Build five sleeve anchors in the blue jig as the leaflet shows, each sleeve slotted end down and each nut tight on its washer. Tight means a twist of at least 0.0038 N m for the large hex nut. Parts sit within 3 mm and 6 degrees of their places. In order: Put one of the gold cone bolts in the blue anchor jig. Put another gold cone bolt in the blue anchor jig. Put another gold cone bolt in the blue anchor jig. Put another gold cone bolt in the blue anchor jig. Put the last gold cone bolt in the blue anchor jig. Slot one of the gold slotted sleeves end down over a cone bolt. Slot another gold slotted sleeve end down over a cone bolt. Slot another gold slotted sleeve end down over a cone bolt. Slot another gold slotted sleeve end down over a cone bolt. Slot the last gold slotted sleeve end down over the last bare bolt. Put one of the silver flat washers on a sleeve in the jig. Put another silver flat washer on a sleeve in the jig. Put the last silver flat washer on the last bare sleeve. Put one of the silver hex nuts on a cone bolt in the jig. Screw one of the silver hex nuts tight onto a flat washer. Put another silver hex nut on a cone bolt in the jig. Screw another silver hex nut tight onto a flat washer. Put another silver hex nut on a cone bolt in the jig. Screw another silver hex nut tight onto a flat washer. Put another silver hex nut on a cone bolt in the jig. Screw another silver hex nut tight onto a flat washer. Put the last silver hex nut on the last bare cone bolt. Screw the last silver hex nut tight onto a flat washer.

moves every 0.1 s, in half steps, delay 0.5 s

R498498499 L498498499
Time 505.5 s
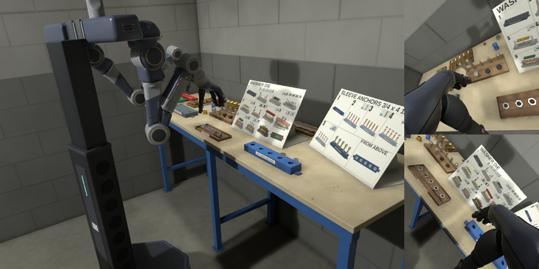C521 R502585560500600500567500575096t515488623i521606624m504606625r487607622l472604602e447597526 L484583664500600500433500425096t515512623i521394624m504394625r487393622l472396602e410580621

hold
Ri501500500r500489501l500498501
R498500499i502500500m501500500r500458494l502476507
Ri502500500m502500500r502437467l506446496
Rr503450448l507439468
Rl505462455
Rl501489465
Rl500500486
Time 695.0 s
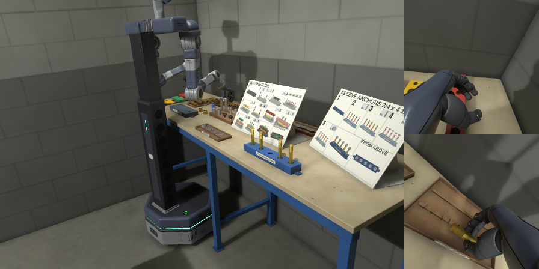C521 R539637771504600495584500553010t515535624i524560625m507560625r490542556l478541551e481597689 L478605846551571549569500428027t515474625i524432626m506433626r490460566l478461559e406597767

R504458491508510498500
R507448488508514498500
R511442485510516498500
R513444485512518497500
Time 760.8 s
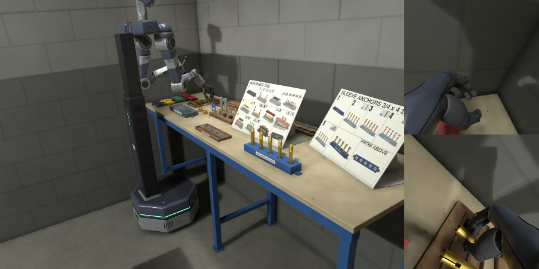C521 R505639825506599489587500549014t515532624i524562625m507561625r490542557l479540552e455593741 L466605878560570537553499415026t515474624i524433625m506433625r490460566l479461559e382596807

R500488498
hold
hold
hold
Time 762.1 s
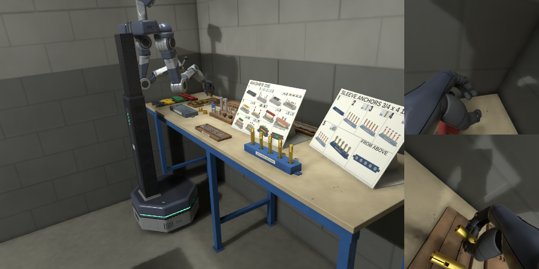C521 R506630823507600495589496545014t515532624i524562625m507561625r490542556l478541551e454594739 L466605878560570537553499415026t515474624i524433625m506433625r490460566l479461559e382596807

R513466460529522491500 L500500498500500502500
R516470455529522491500 L503500493501504504500
R517474451529522491500 L506500488501508504500
R518480446529522491500 L507502478502512508500
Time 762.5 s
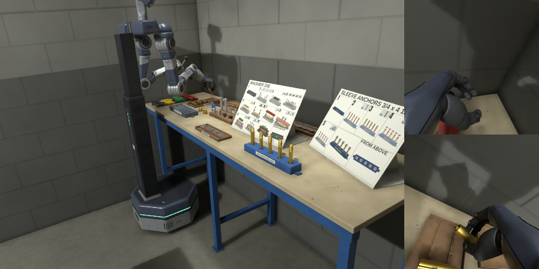C521 R509622816514598513594483528014t515532624i524562625m507561625r490542556l478541551e449596730 L466605878560570537553499415026t515474624i524433625m506433625r490460566l479461559e382596807

R520484444529522491500 L511504469503518512500
R521484442529522491500 L518506461504526518500
R521484442529522491500 L521508456507530519500
R522486444529524491500 L522508454507530519500
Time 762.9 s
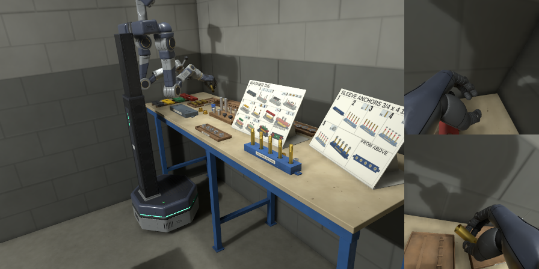C521 R513614806526591534596471504014t515532624i524562625m507561625r490542556l478541551e442597717 L467605878560572536551501414026t515474624i524433625m506433625r490460566l479461559e382596807

R522484444529524491500 L522508454505530519500
R522484444529522491500 L522510454505530519500
R520484444528522489500 L522510452505532519500
R520484444528522489500 L522508454505532521500
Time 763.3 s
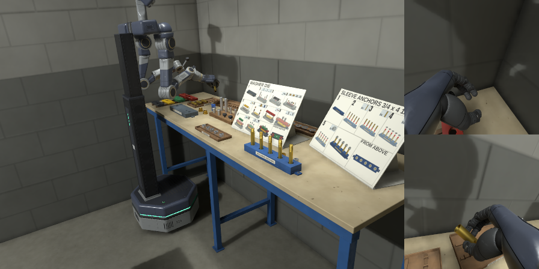C521 R517610796537581546593467484014t515532624i524562625m507561625r490542556l478541551e436596709 L469607871558576530539507408026t515474624i524433625m506433625r490460566l479461559e380596807

R520486444529522491500 L522508454505530521500
R520486444529522491500 L522510454505530519500
R520486446529524491500 L522508454505530519500
R522486446531524491500 L522508454505530519500
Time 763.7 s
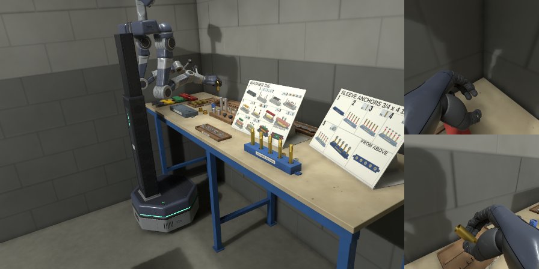C521 R524606782552565555585467458014t515532624i524562625m507561625r490542556l478541551e429594701 L475609859551584520512516402026t515474624i524433625m506433625r490460566l479461559e378596807

R522486444531522491500e494496493 L522510454503532520500
R520484446529522491500 L522510454505532519500
R521484450529522491500 L522508452505530519500
R518486455525520492500 L524508451505530519500
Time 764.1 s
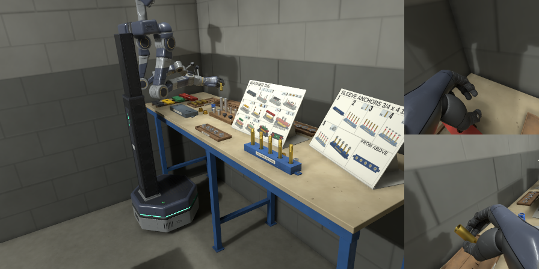C521 R528603771565550558575472441014t515532624i524562625m507561625r490542556l478541551e425592698 L479612850541590513489519403026t515474624i524433625m506433625r490460566l479461559e380596809

R513488460521518495500 L524510453505530519500
R510490471516512496500 L523512456505530519500
R506494482509508496500 L519516459505530519500
R502496491 L518522461505530519500
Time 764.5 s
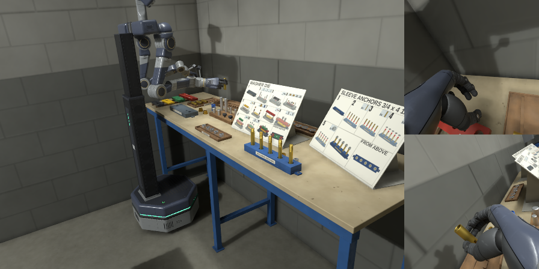C521 R534599759577532555562482423014t515532624i524562625m507561625r490542556l478541551e423591697 L484614840529595508463519409026t515474624i524433625m506433625r490460566l479461559e384597810

R497498497502500500500 L516530463504528518500
L515536468502526518500
Rt502510497i499495499r500501500l500501500 L514538470502526516500
L512534473503524514500
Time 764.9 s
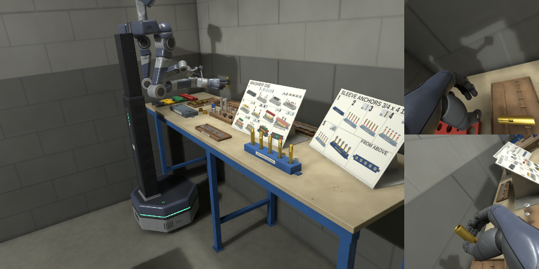C521 R538596750585519548550494414014t515532624i524562625m507561625r490542556l478541551e423592699 L489617828514599507438514423026t515474624i524433625m506433625r490460566l479461559e392597813

L509528477503520512500
R498498500 L505520485502514508500
L502512491501508506500
L501504496
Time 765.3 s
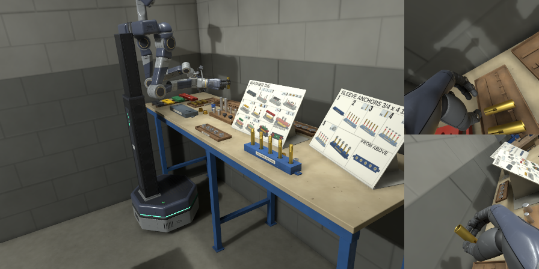C521 R538596749586518548549495413014t515532624i524562625m507561625r490542556l478541551e423591699 L493625820501600508421506438026t515474624i524433625m506433625r490460566l479461559e397597814

hold
hold
hold
hold
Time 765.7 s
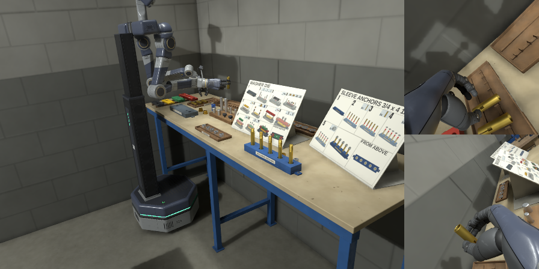C521 R538596749586518548549495413014t516532624i524562625m507561625r490543556l478542551e423591699 L495630816495599510414501449026t515474624i524433625m506433625r490460566l479461559e399597814

L496500501
R497498503
hold
L499498502
Rt500510497
hold
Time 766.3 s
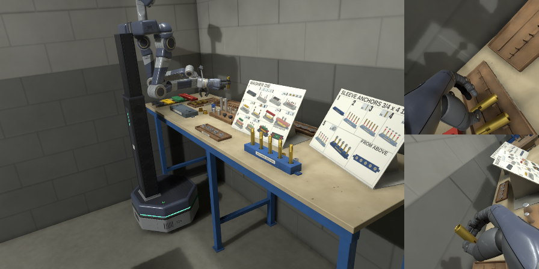C521 R538596749586518548549495413014t516532624i524562625m507561625r490543556l478542551e423592699 L495631816493599511413500450026t515474624i524433625m506433625r490460566l479461559e400597815

hold
L498502499
L500506500
L500510502500502500500
